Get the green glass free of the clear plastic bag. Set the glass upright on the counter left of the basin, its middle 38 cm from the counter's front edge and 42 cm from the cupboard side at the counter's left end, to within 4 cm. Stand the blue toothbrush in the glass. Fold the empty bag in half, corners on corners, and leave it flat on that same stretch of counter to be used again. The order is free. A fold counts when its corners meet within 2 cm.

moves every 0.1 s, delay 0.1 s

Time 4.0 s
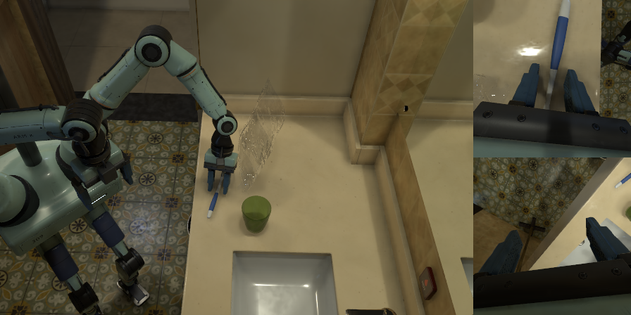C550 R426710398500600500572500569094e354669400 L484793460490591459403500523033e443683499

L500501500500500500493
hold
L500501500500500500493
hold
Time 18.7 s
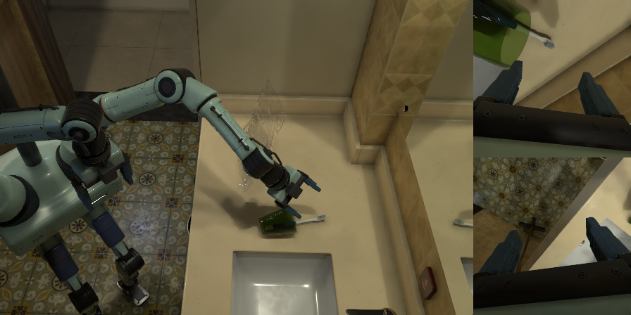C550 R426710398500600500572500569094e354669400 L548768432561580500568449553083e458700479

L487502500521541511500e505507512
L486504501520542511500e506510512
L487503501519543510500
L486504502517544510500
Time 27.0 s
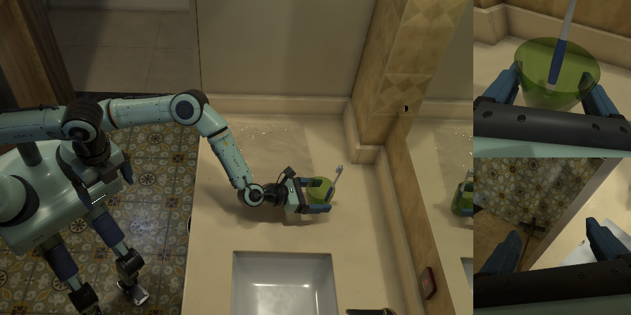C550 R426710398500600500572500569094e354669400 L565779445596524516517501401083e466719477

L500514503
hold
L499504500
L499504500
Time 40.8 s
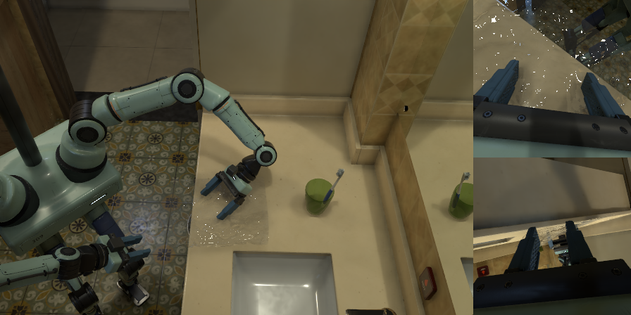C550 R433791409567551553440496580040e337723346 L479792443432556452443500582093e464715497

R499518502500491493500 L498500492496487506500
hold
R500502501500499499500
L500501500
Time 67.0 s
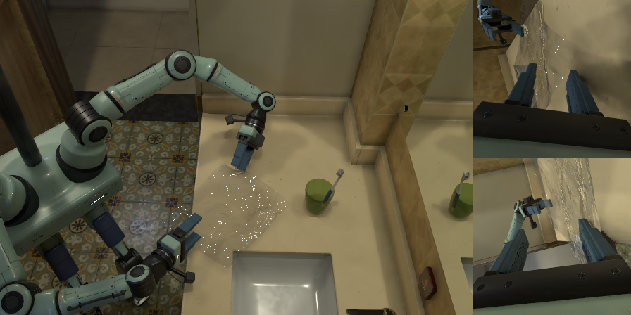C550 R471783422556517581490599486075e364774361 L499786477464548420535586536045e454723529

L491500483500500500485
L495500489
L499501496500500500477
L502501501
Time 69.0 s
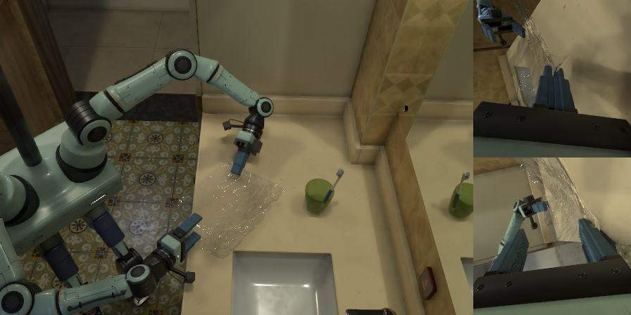C550 R471783422556517581490599486074e364775361 L498786472464548420535586536003e456717522

Le507489478
Le507491478
Le506492478
Le506494478
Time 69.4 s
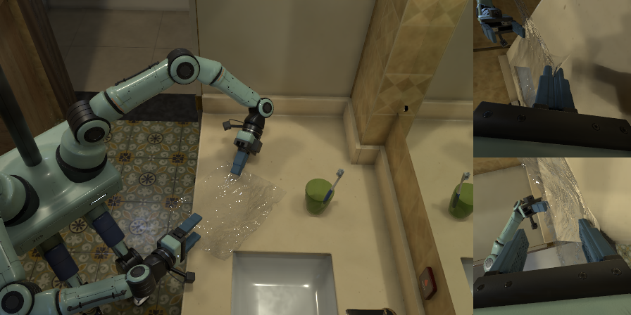C550 R471783422556517581490599486074e364774361 L498786472464548420535586536003e459713514

Le506495477
Le506496477
Le506497477
Le506499478
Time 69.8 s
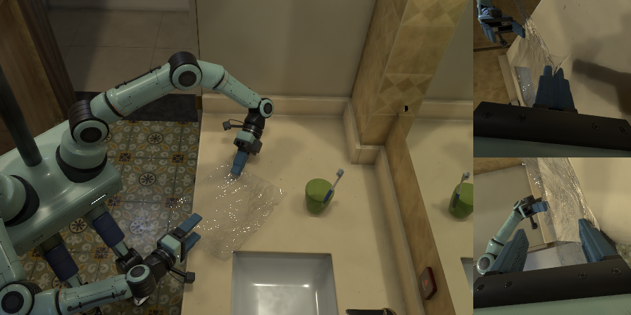C550 R471783422556517581490599486075e364775361 L498786472464548420535586536003e461712508

Le505500478
Le505502477
Le505503476
Le505504476
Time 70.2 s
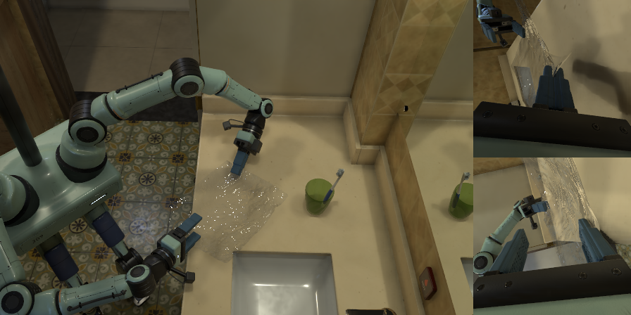C550 R471783422556517581491599486074e364775361 L498786472464548420535586536003e463712498

Le505505477
Le505507476
Le505509476
Le505511476
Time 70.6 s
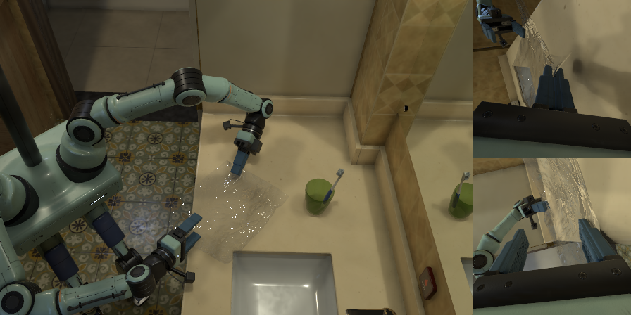C550 R471783422556517581490599486074e364774361 L498786472464548420535586536003e465715490

L499496499502500498500e501500478
L497486496508500493500
L493476493513500488500
L491470491516500484500
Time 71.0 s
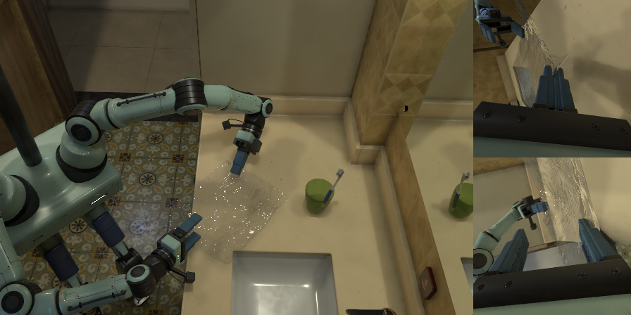C550 R471783422556517581490599486074e364774361 L497785472466551421537584539003e465713484

L489470491516500484500
L490473491517500484500
L489477491517500484500
L489481491517500484500
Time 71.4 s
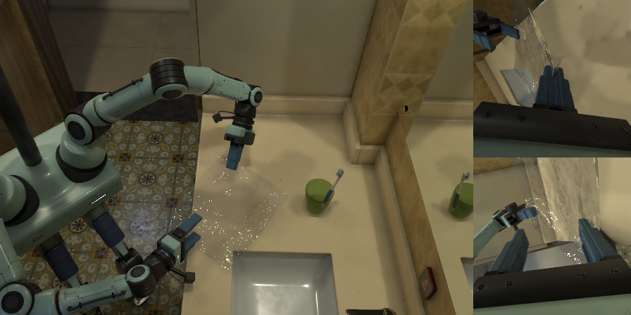C550 R471783422556517581490599486074e364774361 L494775468478571433552566554003e452691478

L489483490517501484500
L489485489517501484500
L490487488516501484500
L490490489515500485500
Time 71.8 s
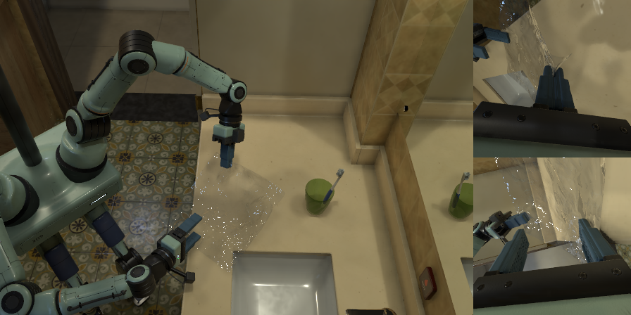C550 R471783422556517581490599486074e364774361 L490768464496588453564538566003e430671487

L492493490514500486500e472494560
L493496490514500485500e479500548
L493498489515500484500e484500527
L492498489517500483500e485496510
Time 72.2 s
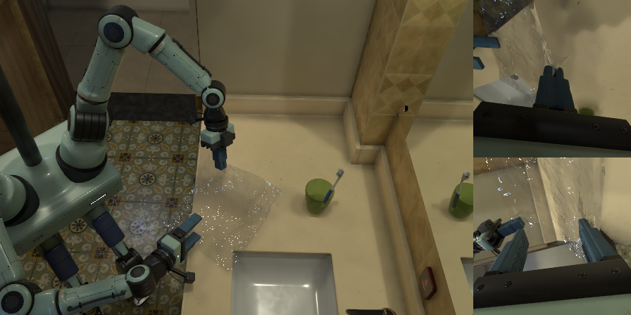C550 R471783422556517581490599486074e364774361 L487766461510594467568518571003e422669502

L490497489517500483500
L491498490517500484500
L491499490517500484500
L492503491517500484500
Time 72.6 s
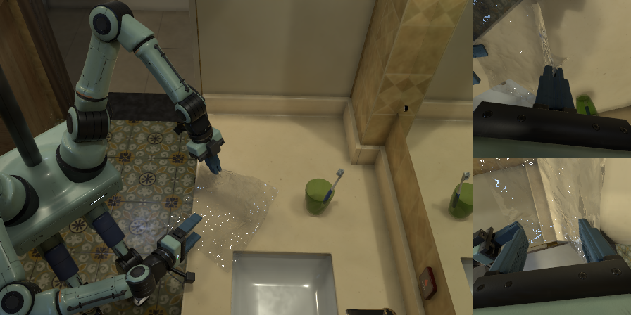C550 R471783422556517581490599486075e364774361 L483765457531594489569485571003e417667503

L492506492517500483500
L493509493516500483500
L494509493516500483500
L494508493516500483500
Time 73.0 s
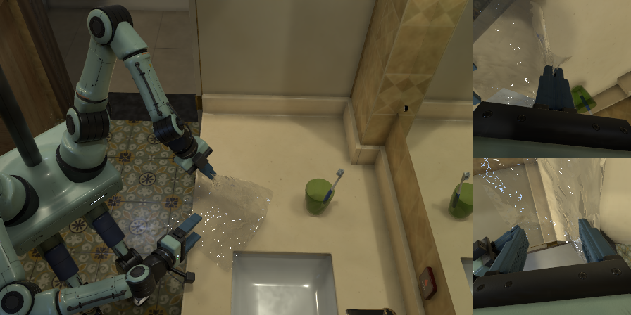C550 R471783422556517581490599486075e364774361 L480767454550586508564458564003e420667495

L493507493516500483500
L494508493516500483500
L494510493516500483500
L495512494517500484500
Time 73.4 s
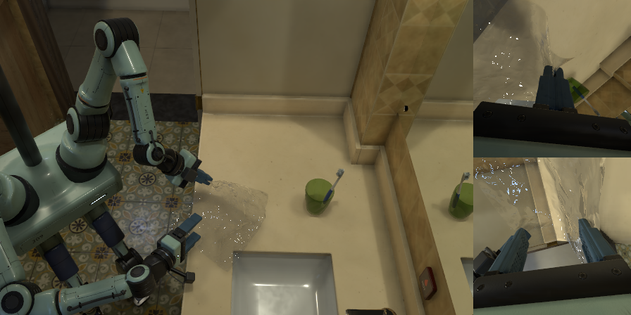C550 R471783422556517581490599486075e364774361 L478769452564573522554436555003e424668485

L496512495517500484500
L497513496517500484500
L498513497516500483500
L498513497516500483500
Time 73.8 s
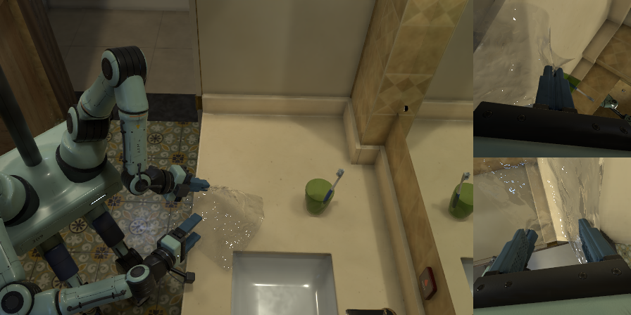C550 R471783422556517581490599486074e364774361 L476774450578550537537415537003e432678458

L498513498516500483500
L498513499517500484500
L499514500517500484500
L500514500517500484500
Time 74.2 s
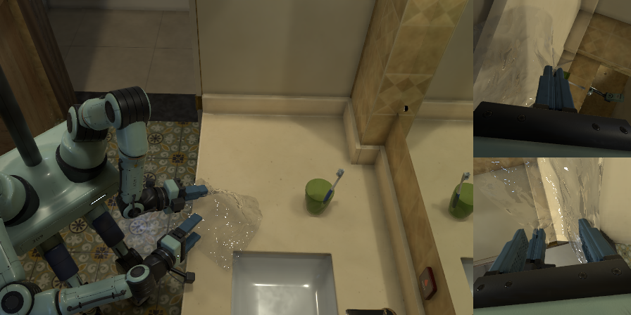C550 R471783422556517581490599486074e364774361 L476778449586528543521404521003e434689442

L500515500516500484500
L500511500511500489500
hold
hold
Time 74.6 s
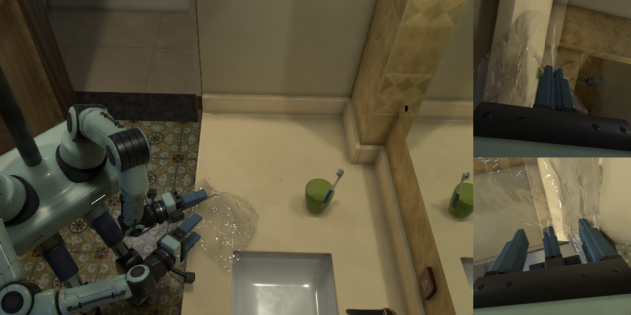C550 R471783422556517581490599486074e364774361 L475783449589503546502400502003e433707426

hold
hold
hold
hold
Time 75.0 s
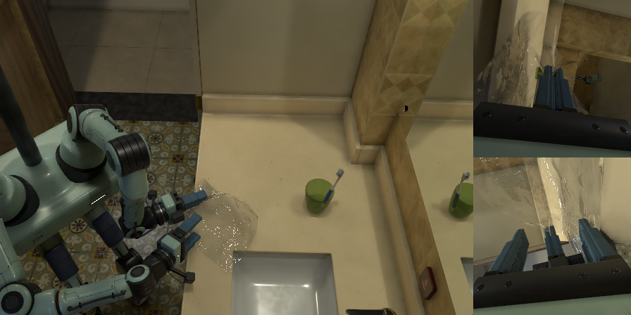C550 R471783422556517581490599486075e364774361 L475783449588501547501400501003e433708425

hold
hold
hold
hold
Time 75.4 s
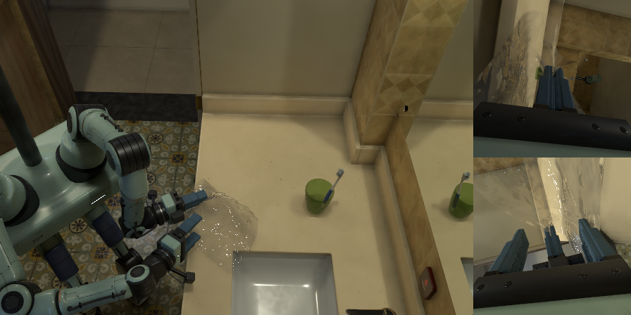C550 R471783422556517581490599486075e364774361 L475783449588502547501400501003e433708426

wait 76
R500501500500500500505 L501494500495500505500
R500501500500500500510 L501488500489500511500
R500501500 L501482500485500515500
R500503500499500501507 L500481500484500516500
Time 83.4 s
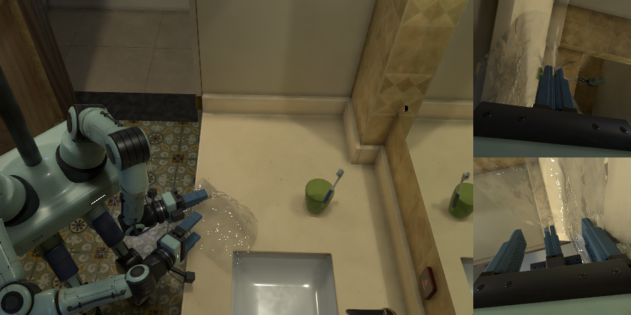C550 R471782422556516581491599487082e364774361 L476781449588509546507400506003e434702429

R500501500 L498476498484500515500
R500503500499500501507 L495471496484500515500
R499502500 L492465493485500515500
R499503499 L492464491486500514500
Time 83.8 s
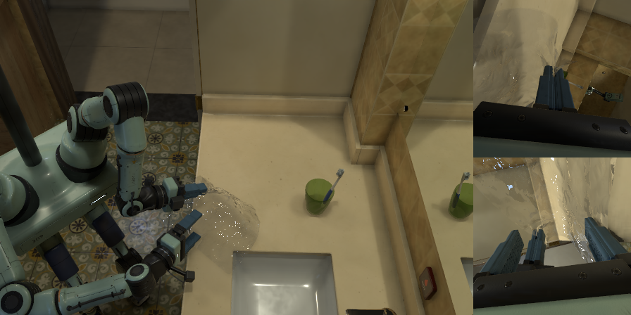C550 R471781422556516581491599487091e364774361 L475773449584534542525407526003e432683449

R500502499 L494474493491500510500
R500501500
L499497499499500501500
hold
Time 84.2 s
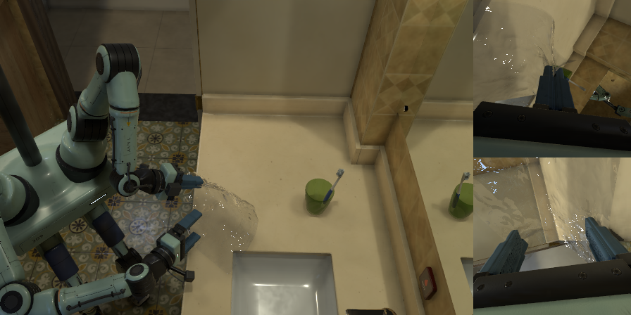C550 R471781422556516581491599487093e364773361 L472764447578551537537415537003e427672467

hold
hold
hold
hold
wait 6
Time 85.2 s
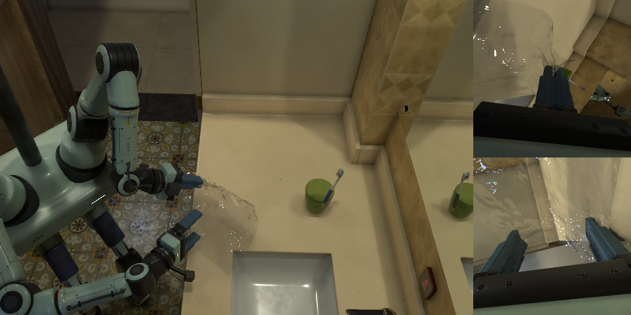C550 R471781422556516581491599487093e364773361 L472763447578550537537415538003e427672467

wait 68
L506501504493500507500
L510502509487500513500
L513501514482500518500
R500501500 L512501514481500519500
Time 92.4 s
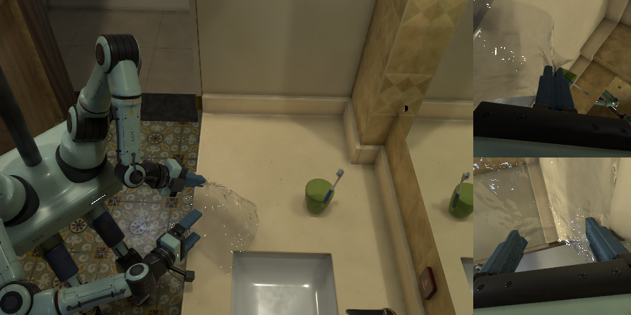C550 R471781422556516581491599487093e364773361 L475764449571564530547425547003e425669479

L511500513480500519500
L511499511480500519500
L511499511481500519500
L511499509481500519500
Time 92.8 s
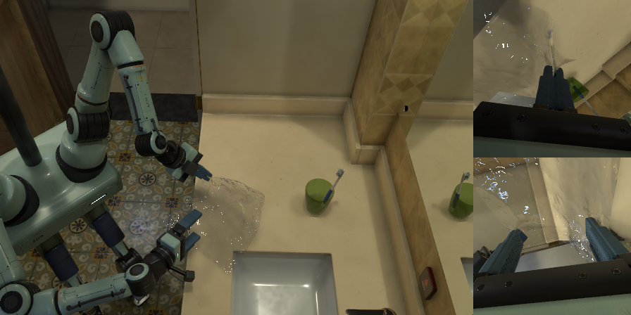C550 R471781422556517581491599486093e364773361 L479764454553584512561452563003e419667496

L511500510481500519500
R500502500499500501491 L512502511480500519500
R500504500 L512504512480500519500
R500505499498500501489 L513505511480500519500
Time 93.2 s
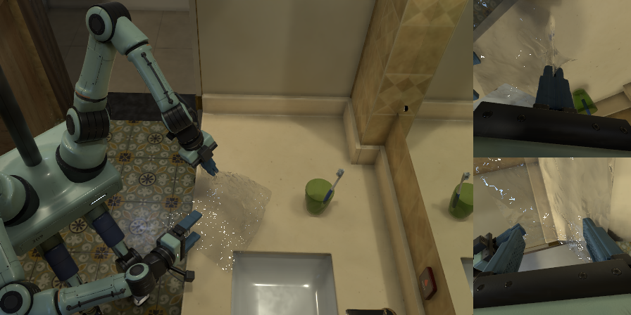C550 R471781422556517581490598486084e364773361 L482764457535593493568480570003e416667502

R500505499 L513505511481500519500e515507502
R499506499498500501490 L512505511481500519500e519506491
R499507500 L510506511483500517500
R500506500499500501500 L509505510484500515500
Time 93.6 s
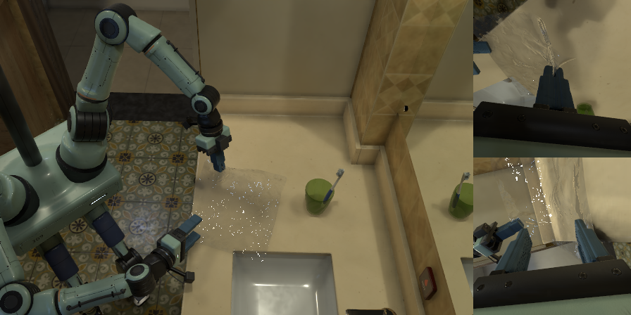C550 R471784422556520580489598484064e364773361 L487767462510594469568516571003e422669500

R500506499499500501490 L509506509485500513500e527507438
R500506499 L511509508484500514500e539520434
R499506499498500501490 L512515509482500515500e552535448
R499507500 L513520510481500517500
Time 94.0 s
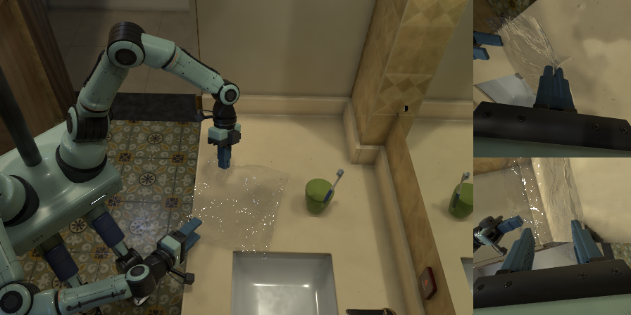C550 R471785422556521580488598483045e364773361 L490769465496589454564537567002e430671484

R500506499498500501490 L513522512480500518500
R500507498 L512522511480500519500
R500507498499500501490 L511520511481499518528
R500508499499500501500 L507513507487499513500
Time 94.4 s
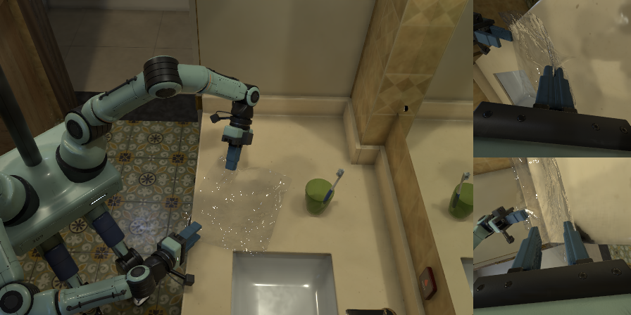C550 R470788421556523580487597481025e364773360 L495776469478572435553565554003e451690476

R499507499498500501490 L504505506493499506500
R499506499498500501500 L508492513
R499506498498500501493 L515482525
R499507499 L521477532501499501500
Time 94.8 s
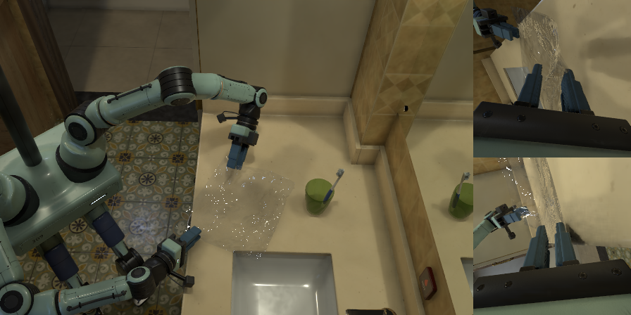C550 R470790421555526579486597479005e364773360 L498776474473564428547574548031e459701481

R500507499499499502500 L522478530503497504508
R499505499499499501500 L520486517508491509500e504507512
L517496504514485514508e502504501
L516505494518480518500
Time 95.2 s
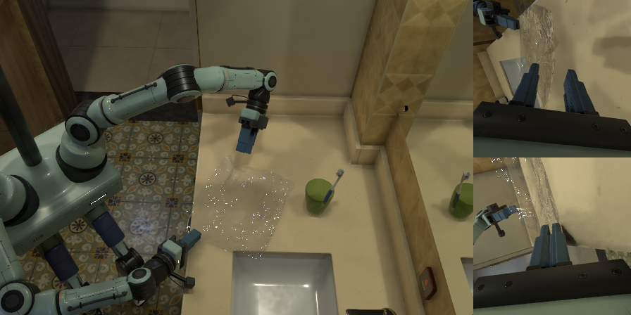C550 R470792420554527579485596478004e364772361 L505770481473566430538574555047e461704486

L515508491520478520507
L514507490520478521500
L513507491520478521509
L513509490519478520500
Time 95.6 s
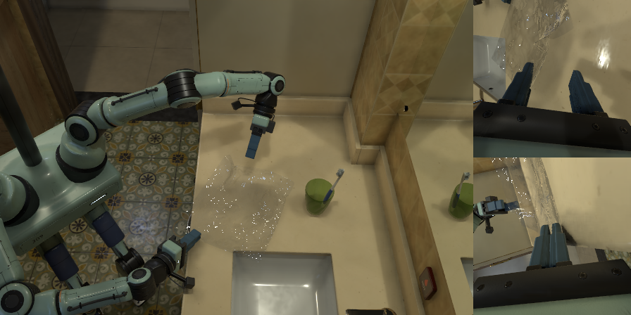C550 R470792420555527579485596478004e364773361 L510773479472575440503563578063e462706482

L514511491519477518510
L515514489520476517500
L516517488520475516511
L516520488520474515500
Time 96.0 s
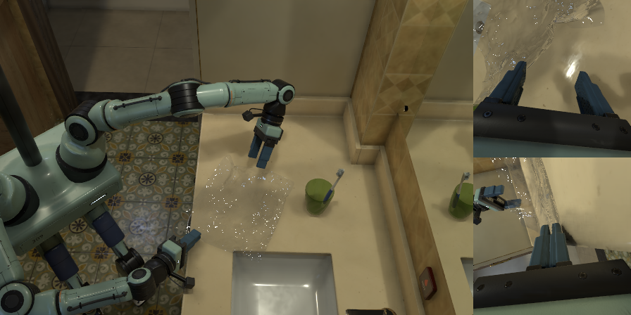C550 R470792420555527579485596478004e364773361 L515777475470582451468539586083e464712478

L516522489520474514511
L515523490521474513500
L514522490520475512500
L509515493514483509500
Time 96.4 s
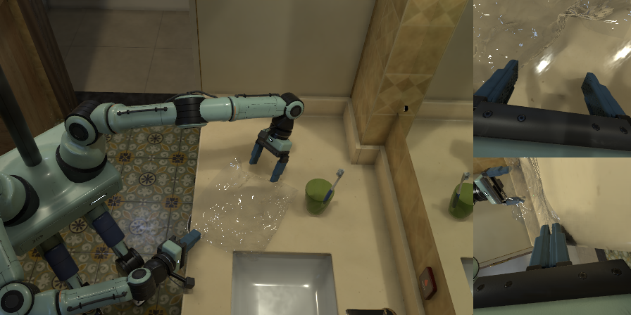C550 R470792420555527579485596478004e364773361 L521785471468588464434506575094e467724475

hold
L501502500
hold
hold
hold
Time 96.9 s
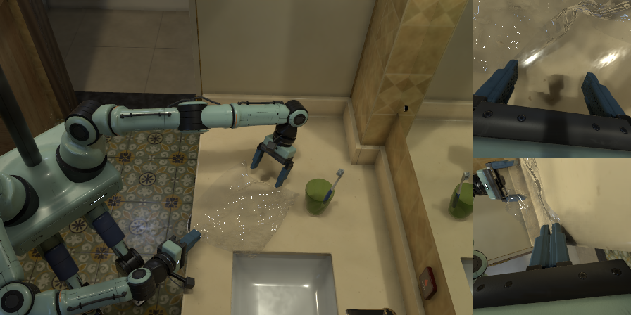C550 R470792420555527579485596478004e364773361 L522787470467588467429499570094e468727476

hold
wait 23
L501480501505499495475e493477483
L503460503510500490460e485458472
L504443502514500486460e478446467
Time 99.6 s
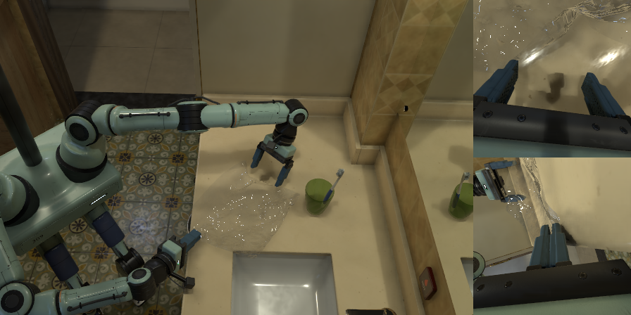C550 R470792420554527579485596478004e364773361 L522784470470590469428499570080e468726475

L503446500514502486471e476452471
L499461494513506488500
L493477488511510491479
L486493480510515494500
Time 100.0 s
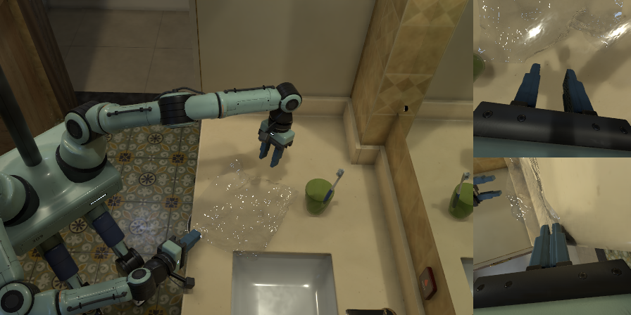C550 R470792420555527579485596478004e364773361 L523767470484598486431500573028e460708464

L482501476509517496494
L481505474508519496500
L481506474508519496494
L480506474508519496500
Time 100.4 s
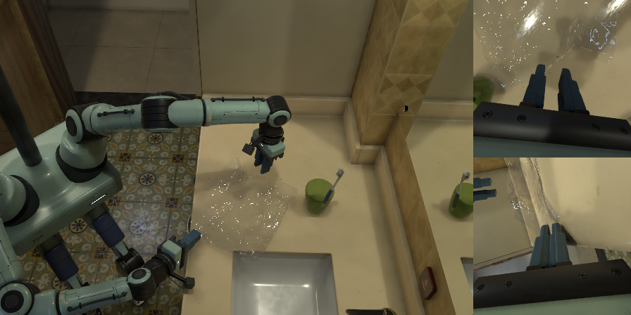C550 R470792420554527579485596478004e364773361 L516767460490599500450494586017e448699449

L480507475508518497496e472491470
L482511478508517497500
L486516481507514497500
L491524487504510498500
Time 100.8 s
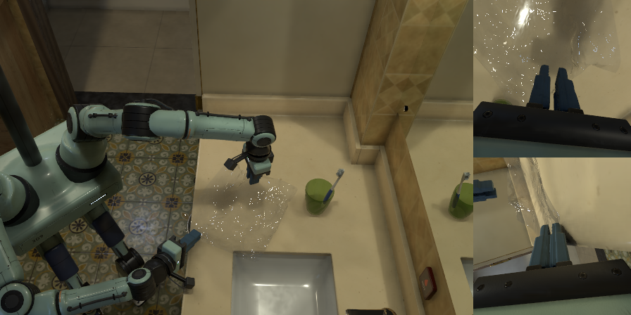C550 R470792420554527579485596478004e364773361 L509771452495599512469487594013e439696440

L495531493
L498536498
L500537499
L500535500
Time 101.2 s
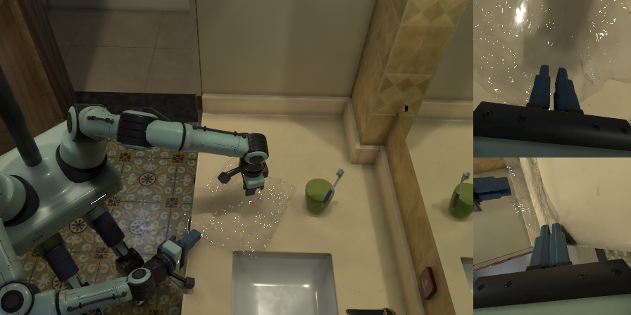C550 R470792420555527579485596478004e364773361 L508781450496599513473486595013e439699437

L500532501
L500528501500500500500e505515494
L500523501500500500508
L499514502
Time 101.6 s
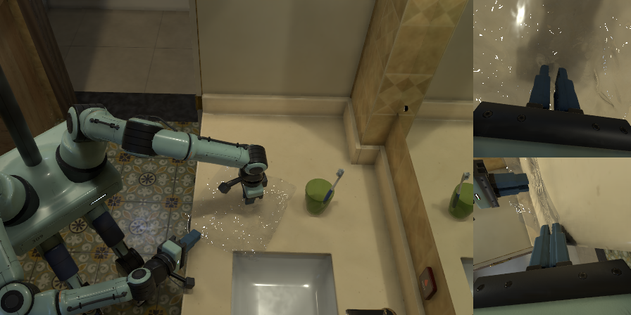C550 R470792420555527579485596478004e364773361 L508793450496599513473486595021e442706435

L499506503498500499509
L498502505497500499500
L498502505497500499509
L498502507498500500500
